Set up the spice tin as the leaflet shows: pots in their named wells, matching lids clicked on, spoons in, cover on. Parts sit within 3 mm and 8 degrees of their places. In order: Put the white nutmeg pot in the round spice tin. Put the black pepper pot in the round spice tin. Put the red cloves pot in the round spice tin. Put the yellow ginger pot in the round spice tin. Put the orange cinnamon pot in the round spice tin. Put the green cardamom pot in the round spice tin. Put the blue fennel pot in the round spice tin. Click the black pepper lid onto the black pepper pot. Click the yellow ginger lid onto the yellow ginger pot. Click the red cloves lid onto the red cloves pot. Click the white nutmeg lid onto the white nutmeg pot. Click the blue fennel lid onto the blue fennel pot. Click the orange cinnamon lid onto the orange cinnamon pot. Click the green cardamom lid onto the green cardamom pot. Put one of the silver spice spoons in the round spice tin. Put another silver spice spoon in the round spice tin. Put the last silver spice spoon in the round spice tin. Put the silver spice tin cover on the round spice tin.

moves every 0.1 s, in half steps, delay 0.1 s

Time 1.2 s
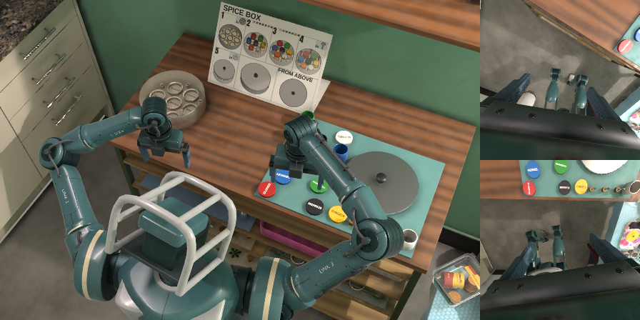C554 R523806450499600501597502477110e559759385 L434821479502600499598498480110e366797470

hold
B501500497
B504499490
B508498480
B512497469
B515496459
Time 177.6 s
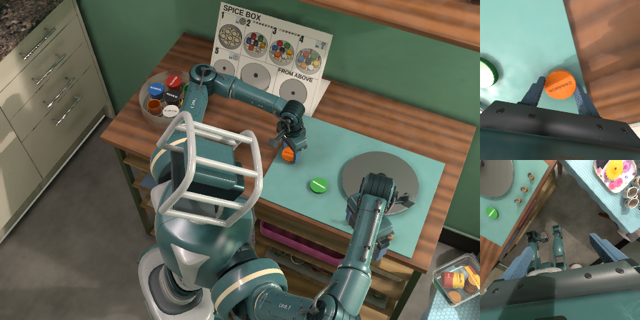C554 R561806410500600502542502409110e532758341 L526880528500600502448498585057e456818556

L496440500
L488432505e486472501
L462446525e452476505
L433470547
L418486556
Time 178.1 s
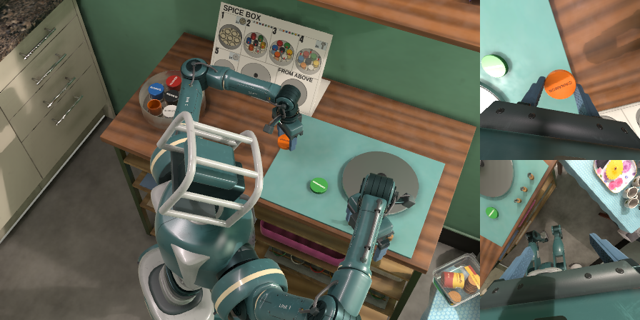C554 R561806410500600502542502409110e532758341 L520866532500600502448498585057e451814557

L417492554
L419492554
L420492556
L418492556
L415492554
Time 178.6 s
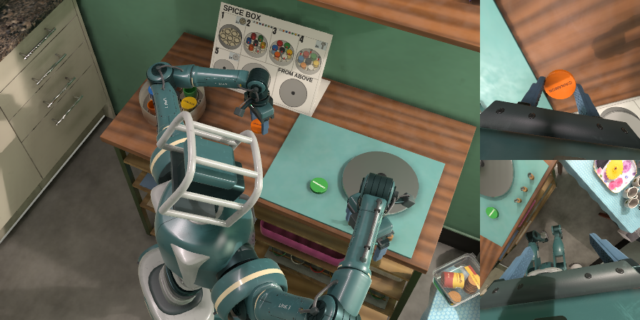C554 R561806410500600502542502409110e532758341 L498864547500600502448499585057e425815554

L417492552
L415494550e425514465
L413494546e429516461
L411494542e431514455
L408498540e437510454
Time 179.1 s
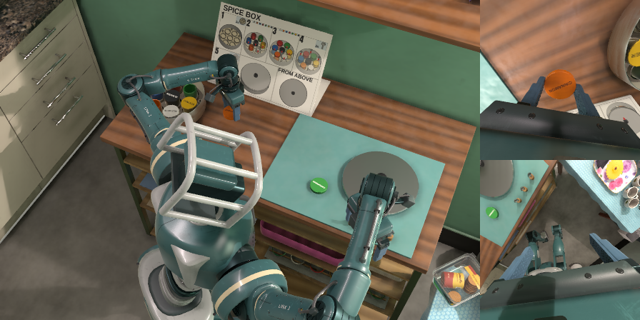C554 R561805410500600502542502409110e532759341 L472862561500600502448499585057e399818543

L408504538e441510452
L408504534e447510451
L408502532e453510451
L408502528e457510451
L408504526e459502451
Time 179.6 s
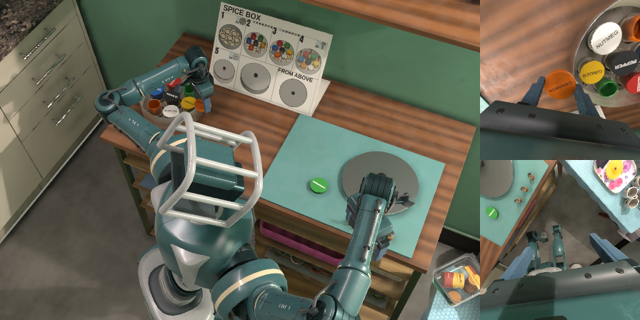C554 R561805410500600502542502409110e532759341 L449862570500600502448499585057e387821532

L406504526e463486452
L406500528e467484454
L406498526e473490460
L410500526e480498467
L415500524e484500473
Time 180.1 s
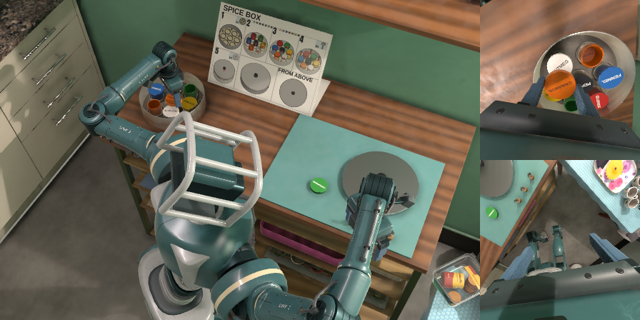C554 R561806410500600502542502409110e532759341 L421863578500600502448499585057e377819518

L425504521e489500479
L437512516e491502483
L453520513
L474522508
L492520503
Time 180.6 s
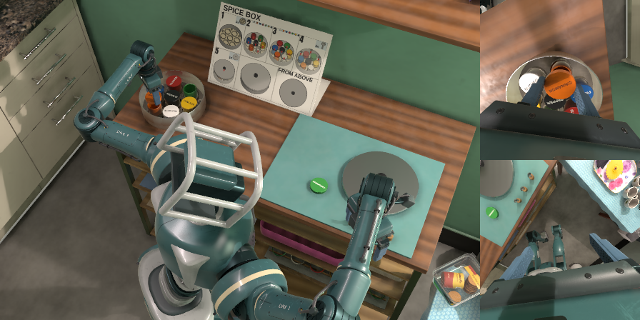C554 R561806410500600502542502409110e532759341 L407867582500600502448498585057e374819514

hold
hold
hold
L500506498
L500514498
L500516498
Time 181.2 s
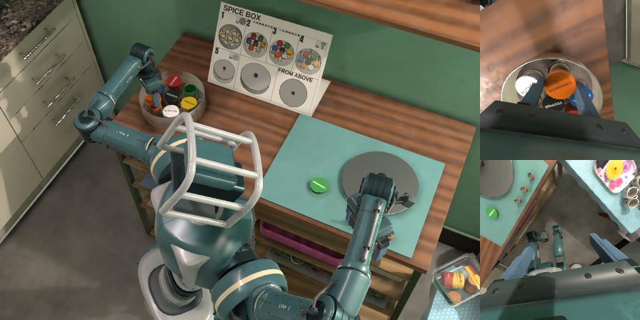C554 R561806410500600502542502409110e532759341 L406869582500600502448498585057e374820513

L500516498
L500514498
L500514498
L500512500
L500510500
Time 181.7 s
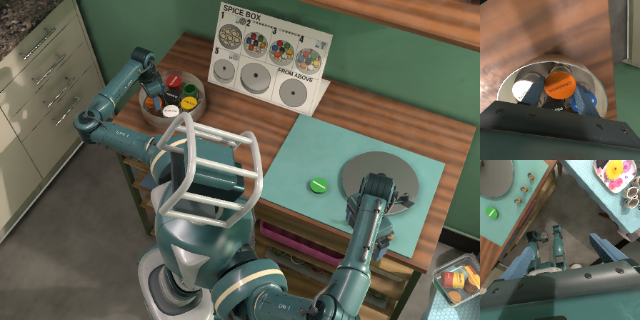C554 R561806410500600502542502409110e532759341 L407873581500600502448498585057e374820513

L500510500
L500510500
L500508500e500510498
L500508500
L500510500
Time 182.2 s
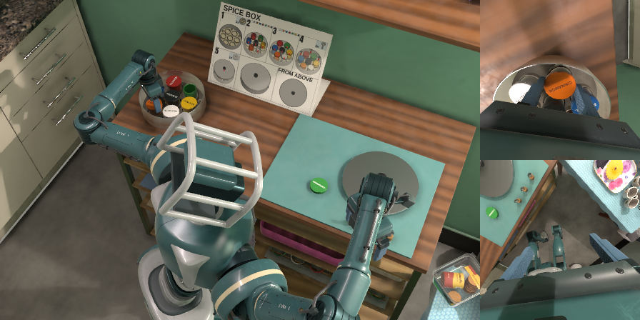C554 R561806410500600502542502409110e532759341 L407875581500600502448498585057e374821513

L500514500
L500516500
L500516500
hold
L500516500
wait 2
L500512500
L500506500
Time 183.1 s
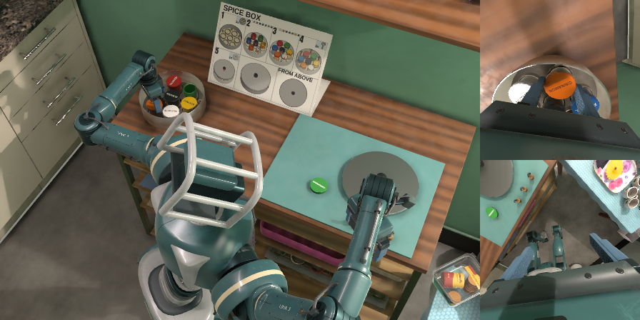C554 R561806410500600502542502409110e532759341 L407875581500600503448498585057e374822513

L498494500
L498482500
L500478500
L500484500
hold
